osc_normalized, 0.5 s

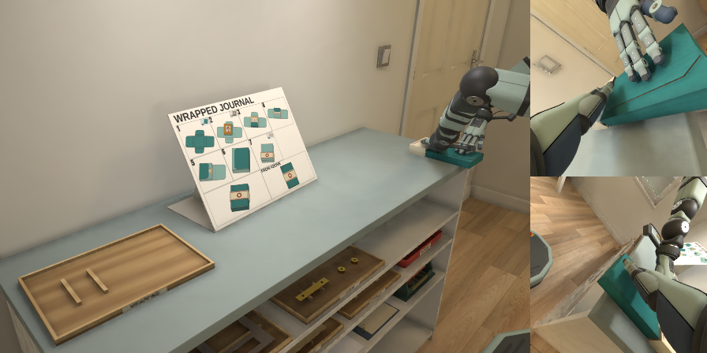R 490 -103 875, 0 0 -100, -4 100 0, 25, tips 47 87 63, 23 121 81, 4 129 86, -15 122 81. L 565 26 855, 18 -21 -96, -63 73 -27, 26, tips 47 -87 62, 22 -121 80, 4 -131 83, -15 -123 81. Base. Camera -64 1372 1397, 68 -61 -40, -67 -75 0

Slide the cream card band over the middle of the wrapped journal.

[0.000, 0.000, 0.000, 0.000, 0.000, 0.000, 0.40, 0.000, 0.000, 0.000, 0.000, 0.000, 0.000, 0.000, 0.000, 0.000, 0.000, 0.000, 0.000, -0.003, 0.001, -0.010, 0.000, 0.000, 0.000, 0.73, 0.000, 0.000, 0.000, 0.003, -0.003, 0.003, -0.001, 0.012, 0.009, 0.003, 0.011, 0.010, 0.000, 0.000, 0.000]
